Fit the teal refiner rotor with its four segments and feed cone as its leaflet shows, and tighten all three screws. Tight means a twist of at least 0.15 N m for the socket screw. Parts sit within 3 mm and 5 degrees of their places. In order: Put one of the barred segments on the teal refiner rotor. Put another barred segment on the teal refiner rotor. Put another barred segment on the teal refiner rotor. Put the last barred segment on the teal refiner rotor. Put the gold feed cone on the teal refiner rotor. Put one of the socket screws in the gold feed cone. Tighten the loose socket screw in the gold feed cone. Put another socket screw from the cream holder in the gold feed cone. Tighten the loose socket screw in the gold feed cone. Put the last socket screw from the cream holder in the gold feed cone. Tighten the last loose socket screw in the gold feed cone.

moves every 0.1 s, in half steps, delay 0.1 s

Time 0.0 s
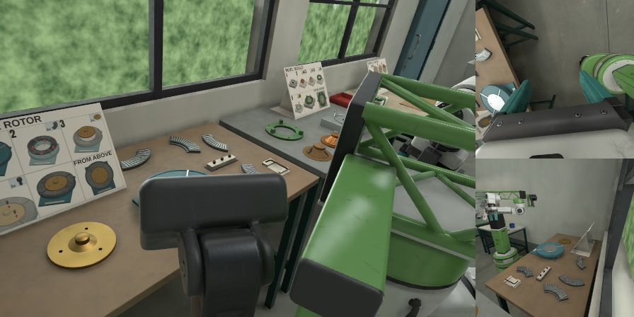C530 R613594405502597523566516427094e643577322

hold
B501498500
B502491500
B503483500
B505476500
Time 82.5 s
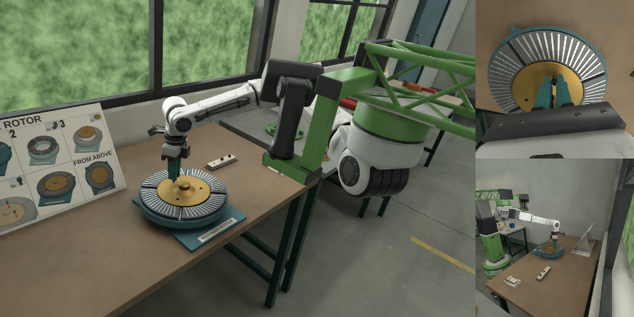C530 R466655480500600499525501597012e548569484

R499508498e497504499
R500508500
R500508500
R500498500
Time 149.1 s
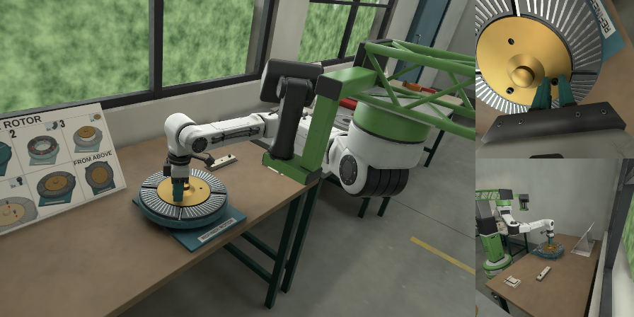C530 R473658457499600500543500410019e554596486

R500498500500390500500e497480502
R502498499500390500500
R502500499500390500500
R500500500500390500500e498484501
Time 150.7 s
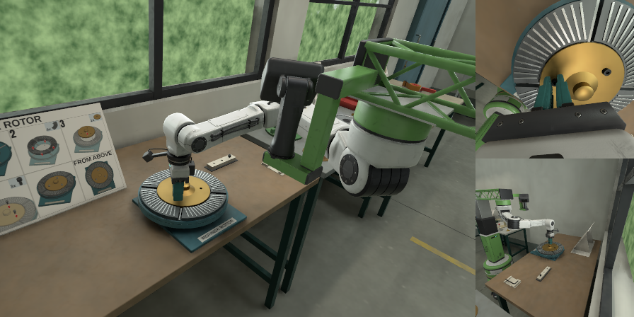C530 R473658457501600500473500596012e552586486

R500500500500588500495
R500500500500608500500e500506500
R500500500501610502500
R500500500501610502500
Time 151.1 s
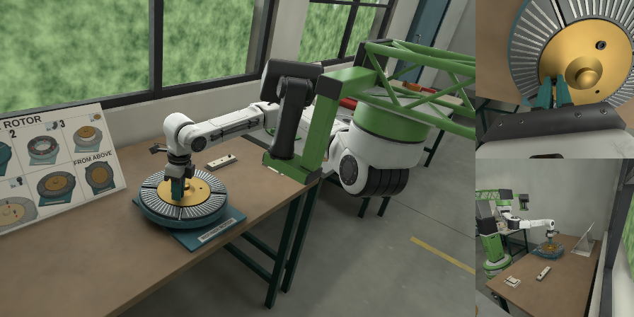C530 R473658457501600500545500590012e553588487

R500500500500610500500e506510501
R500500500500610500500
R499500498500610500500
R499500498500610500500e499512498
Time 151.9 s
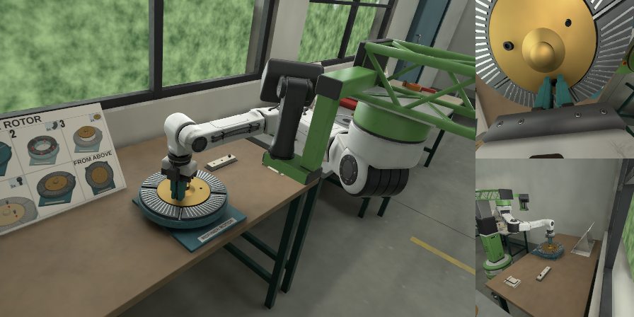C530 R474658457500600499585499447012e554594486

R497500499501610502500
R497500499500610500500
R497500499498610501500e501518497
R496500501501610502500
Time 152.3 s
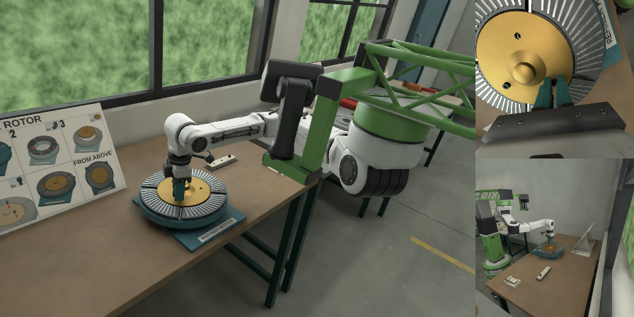C530 R474658457500600500519500402012e554597486

R496500501501612502500e501516497
R496500501501612502500
R497500499501610502500
R498500501499610503500e502522496
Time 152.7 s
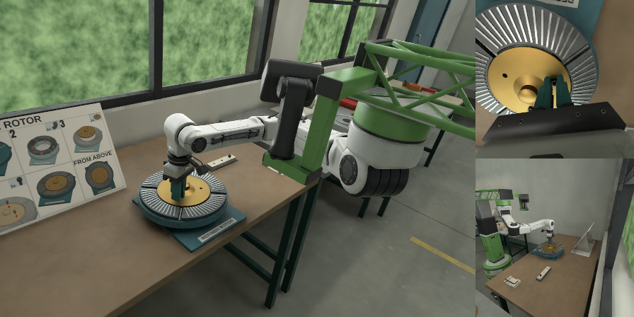C530 R474658457501600501440501420012e554601485

R498500501499610503500
R498500501501610502500e499520496
R498500501500612500500
R498500501500612500500e500524493
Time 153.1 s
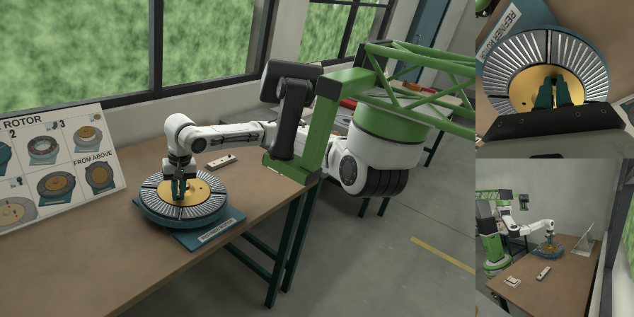C530 R474658457501600500400501491012e554606484

R498500501501610502514
R498500501501610502507e500524493
R498500501500604500500
R498500501500564500500
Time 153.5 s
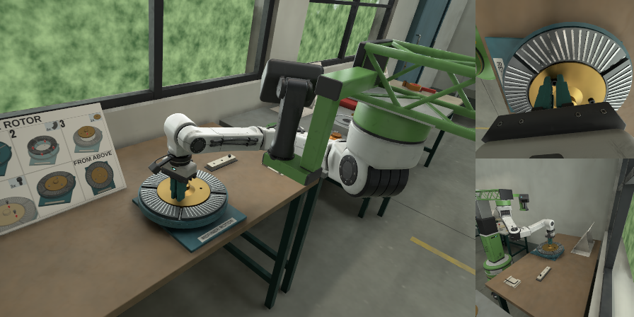C530 R473658457501600500425500566018e554611482

R500500500500522500500
hold
hold
hold
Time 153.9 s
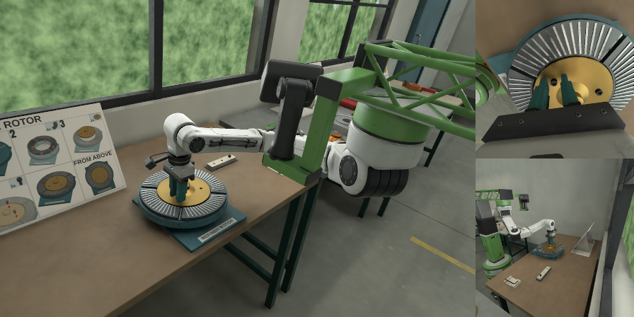C530 R473658457501600500432500573025e554612482

hold
hold
hold
R499500498501454502500e501486504
R499500498501408502500
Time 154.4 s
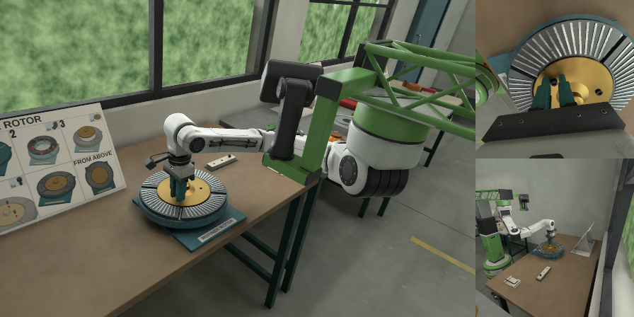C530 R473658457500600500422500563019e554611482

R501500502500392500500e501472509
R501500502500390500500
R500498500500390500500
R502498499500390500500e500474507
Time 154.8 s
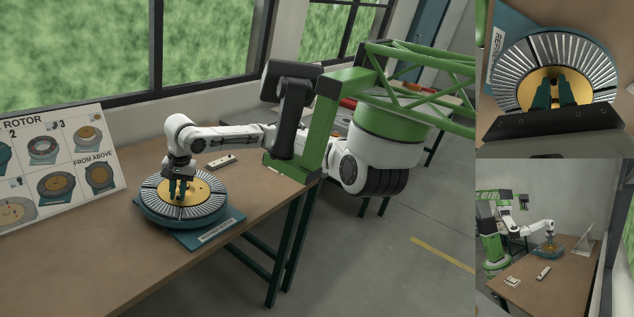C530 R473658457500600500401500486019e555606484

R500500500500390500500
R500500500500390500500
R500498500500390500500e499476506
R502498499500388500500
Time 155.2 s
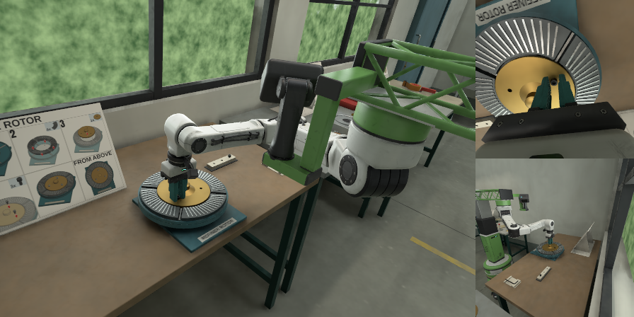C530 R473658457499600500443500418019e555601485

R500498500500388500500e498476504
R500500500500390500500
R500500500500390500500
R500500500500390500500e497480502
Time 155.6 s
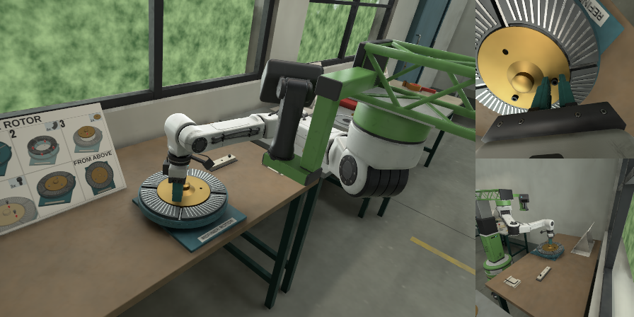C530 R473658457500600500523500403019e555597486

R500498500500390500500
R500498500500390500500
R502500499500390500500e498486501
R502500499501390502500
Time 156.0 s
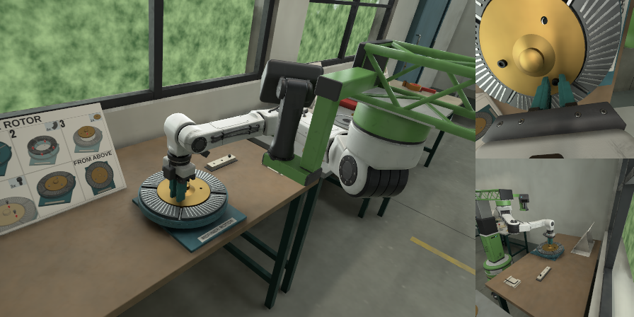C530 R473658457500600499587500451019e554593486

R500498500501390502500e496482501
R500498500500390500500
R500498500500390500500
R500500500500390500500e498482501
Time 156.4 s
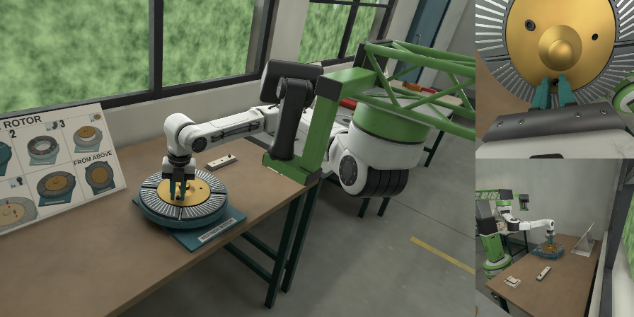C530 R473658457500600499595500532019e554590487

R500500500500388500500
R500498500500388500500
R500498500500390500500e497488499
R502500499500390500489
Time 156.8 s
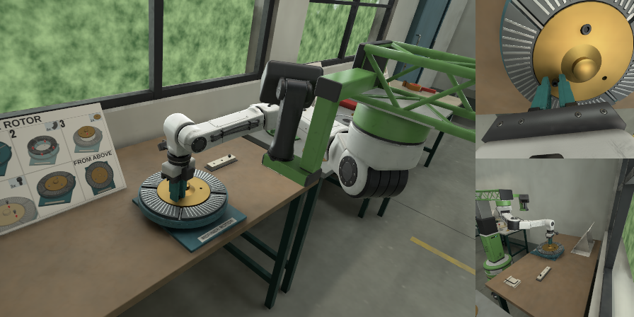C530 R473658457501600500540500592019e553587487

R502500499500390500500
R500500500500398500500e497492499
R500498500500436500500
R500498500500484500500
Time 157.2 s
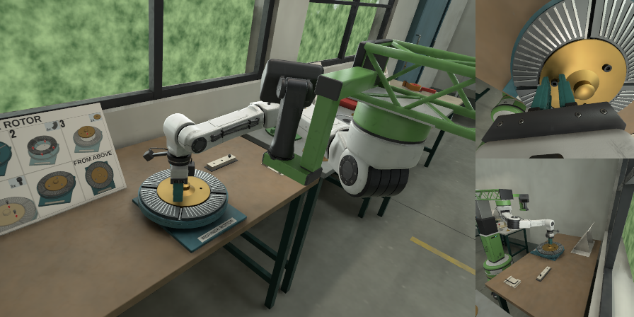C530 R473658457501600500473500596015e552586487

R500500500500542500500
R500500500500588500500e503508501
R500500500500608500500
R500500500500610500495e503506501
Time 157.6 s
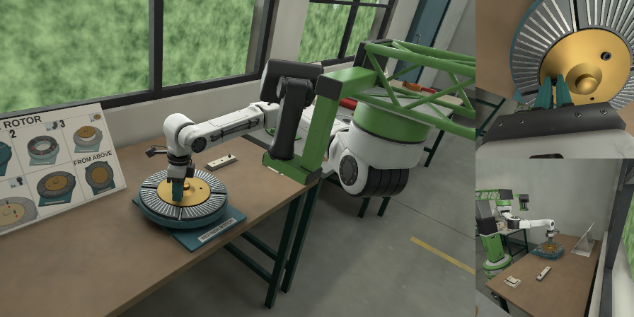C530 R473658457501600500525500597012e553587487

R500500500500610500500
R500500500500610500500
R500500500500610500500e503510501
R499500498500610500500
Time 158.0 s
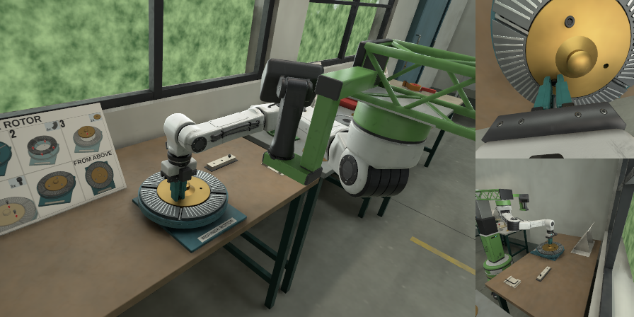C530 R473658457500600499588500547012e553589487

R499500498500610500500
R499500498500610500500e499512498
R499500498500612500500
R497500499500612500500
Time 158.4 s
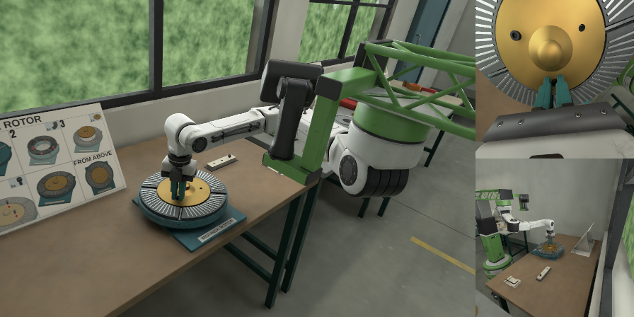C530 R474658457500600499594500466012e554592487

R497500499500610500500e502514499
R497500499501610502500
R497500499501610502500
R497500499501610502500e501518497
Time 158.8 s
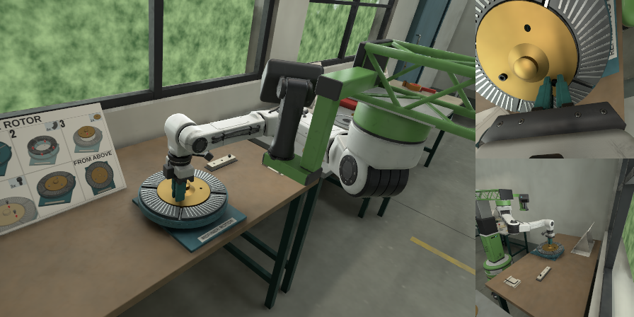C530 R474658457500600500538500408012e554596486

R496500501499610503500
R496500501499610503500e501516497
R496500501501612502500
R496500501501612502500
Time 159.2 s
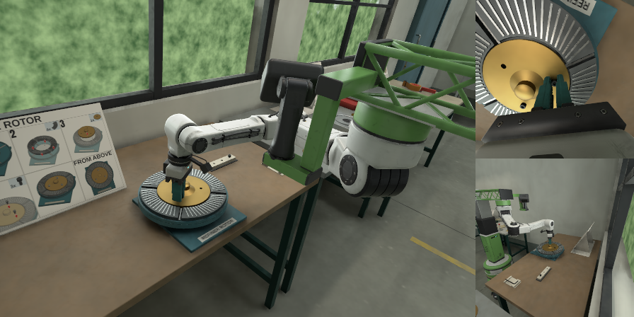C530 R474658456500600500458500409012e554600486

R496500501501610502500e499520496
R497500502499610503500
R497500502499610503500e502520496
R497500502501612502500
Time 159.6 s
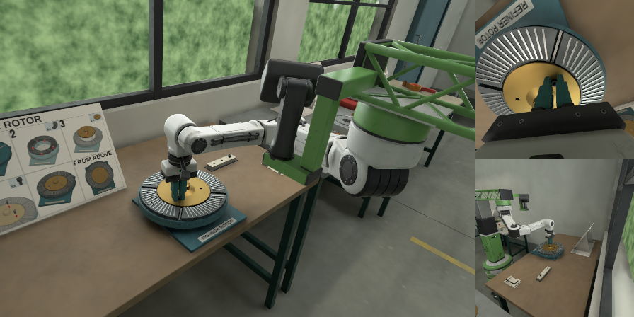C530 R474658456500600500405500470012e555604485

R497500502501612502500
R497500502501610502514e500526493
R498500501501610502506
R498500501501604502500e500522493
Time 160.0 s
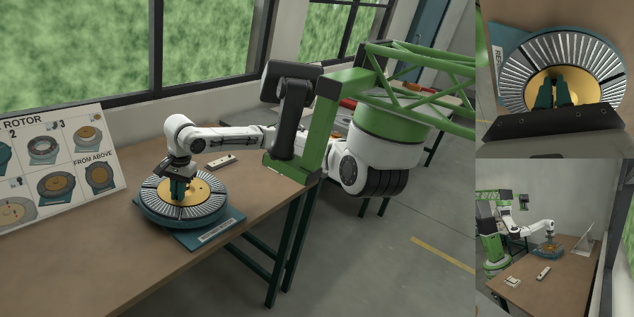C530 R473658456501600500414500551012e554610483

R498500501500564500500
R500500500500522500500
R500500500
hold
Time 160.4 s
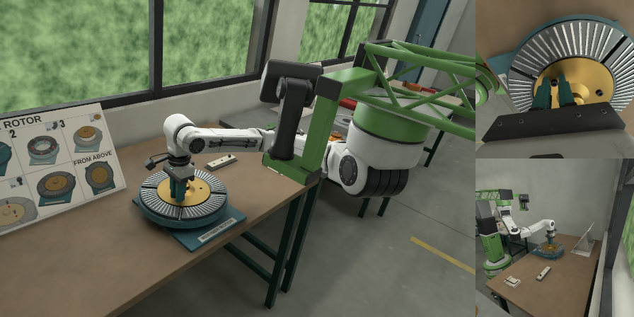C530 R473659457501600500432500573018e554612482

hold
hold
R502500499500454500500
R502498499500408500500e503478508
R500498500500392500500
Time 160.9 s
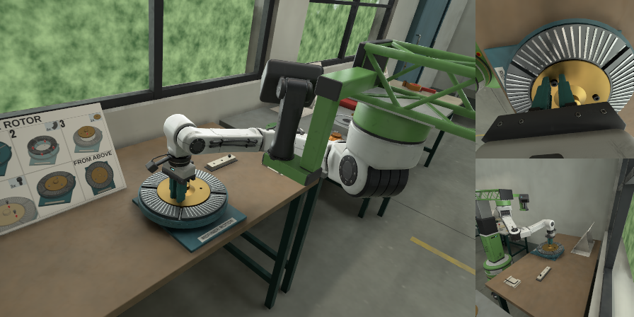C530 R473659457500600500411500546018e554609483

R498498501500390500500e501472509
R500500500500390500500
R502498499500390500500e503476508
R502500499500390500500
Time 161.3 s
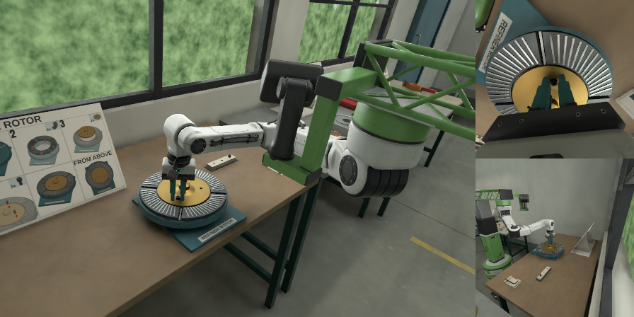C530 R473659456500600501406500466018e554604485

R501498502500390500500e502476506
R500498500500388500500
R500498500500388500500e501478504
R500500500500390500500
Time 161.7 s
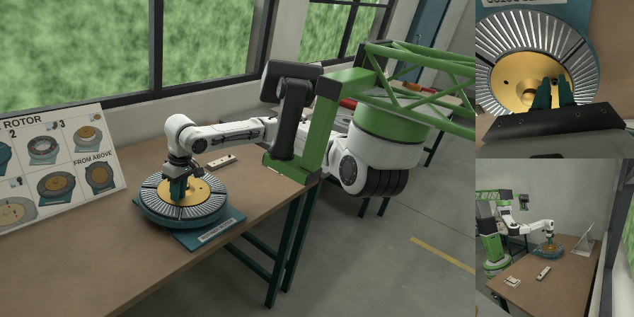C530 R473658457499600500462500407018e555599486

R500500500500390500500e497480502
R500500500499390498500
R502498499500390500500e497480502
R502498499500390500500
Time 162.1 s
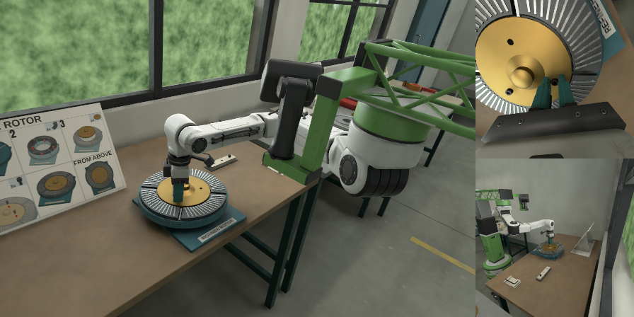C530 R473659457500600500543500410018e554595486

R500498500500390500500
R500500500500390500500e496482501
R500498500500390500500
R500498500500390500500
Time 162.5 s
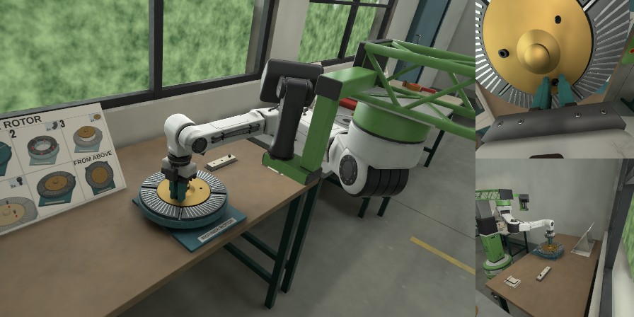C530 R473658457500600500596500470018e554592487

R502500499500390500500e498486501
R502498499500388500500
R500498500500388500500e498482501
R500500500500390500500
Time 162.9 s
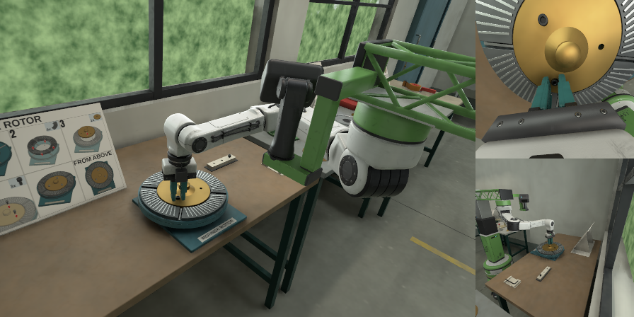C530 R474658457501600500586500551018e553589487

R500498500500390500500
R502498499498390501500e497488499
R500500500498390501489
R500500500500390500500
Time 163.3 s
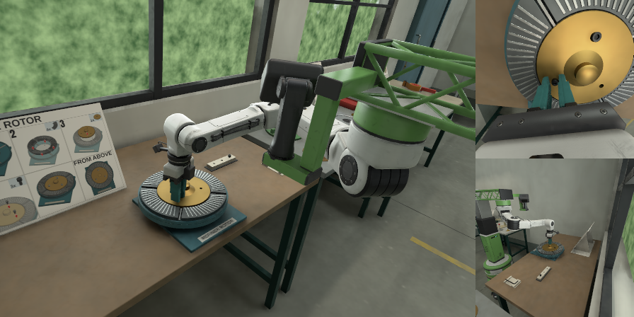C530 R474658457501600500521500598018e553586487

R502500499500396500500e494490499
R502498499500436500500
R500498500500486500500
R500498500500542500500
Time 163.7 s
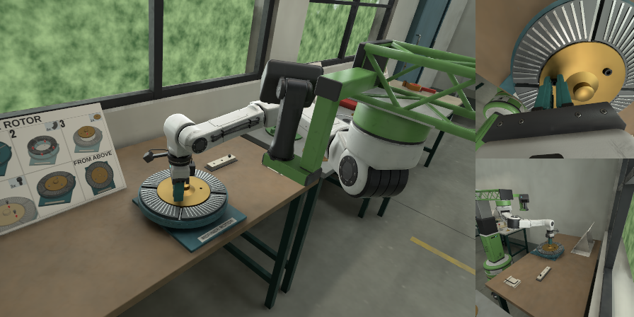C530 R474658457501600500474500596012e553585487

R500498500500588500500
R500498500500608500500e503508501
R500498500500610500500
R500498500500610500500e503506501
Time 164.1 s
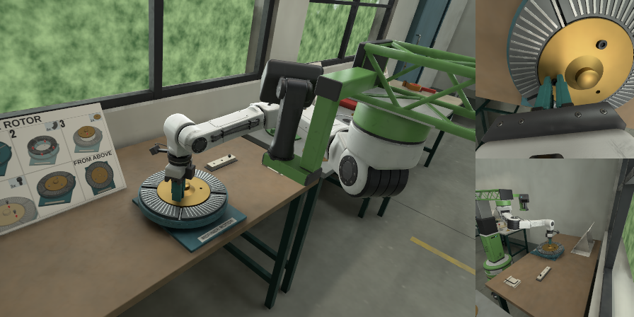C530 R474658457501600500545500589012e553587487

R500498500500610500500
R500498500500610500500
R500498500500610500500e506510501
R500498500500610500500
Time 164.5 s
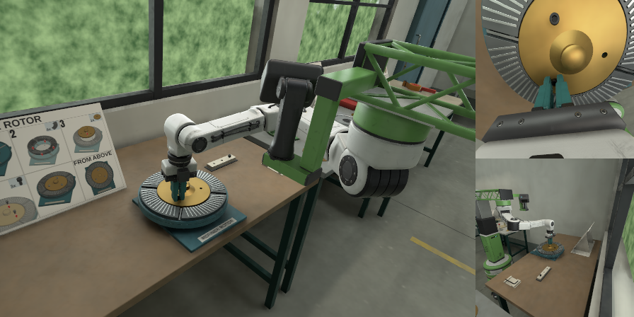C530 R474658457500600499596500528012e554590487

R500498500500610500500
R500498500500610500500e499512498
R500498500500612500500
R500498500500612500500e502512499
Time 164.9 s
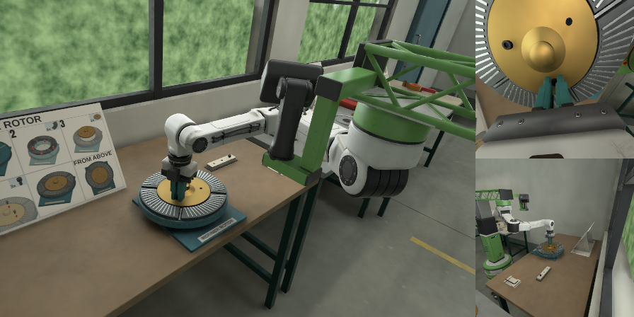C530 R474658457500600499585500447012e554593487

R500498500500610500500
R500498500500610500500
R500498500500610500500e498516497
R500498500500610500500
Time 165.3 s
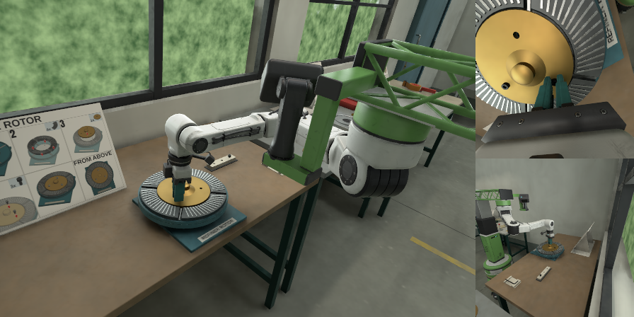C530 R474659457499600500518500402012e555597486

R500498500500610500500e499510498
R500498500500610500500
R500498500500610500500
R500498500500612500500e499520496
